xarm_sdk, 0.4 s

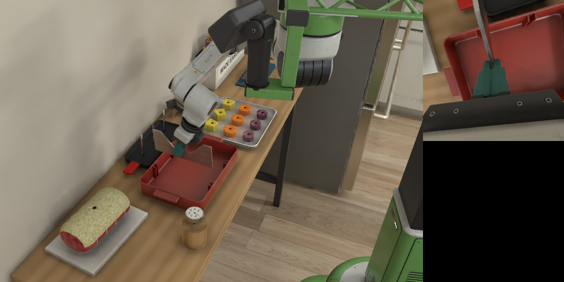R 658 -86 1008, 33 -15 -93, -39 -92 0, 5. Base. Camera 452 1016 1903, 8 -79 -61, -99 -11 2
arm.set_servo_cartesian([657.8, -85.6, 1008.1, 179.7, -21.4, -22.8])
arm.set_gripper_position(43)
base.move(0.0, 0.0, 0.0)

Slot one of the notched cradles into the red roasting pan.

arm.set_servo_cartesian([657.7, -62.7, 983.2, 180.0, -20.8, -18.5])
arm.set_gripper_position(0)
